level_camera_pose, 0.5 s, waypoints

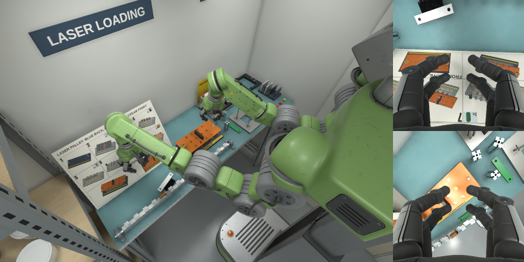R 69 723 673, -5 98 21, 100 5 5, 26, tips 18 -21 147, 18 21 147, -18 21 146, -18 -21 147. L -248 757 427, 1 100 -1, -74 0 -68, 29, tips 18 23 146, 18 -23 147, -18 -23 146, -18 23 147. Base. Camera 874, 0 78 62, 100 0 0
R517681418495598521600505505026t500500500i500500500m500500500r500500500 L438689357501600499426500432029t500500500i500500500m500500500r500500500 B500500500

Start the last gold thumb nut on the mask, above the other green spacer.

R545683453488596525599509511026 Lt500499500r500499500
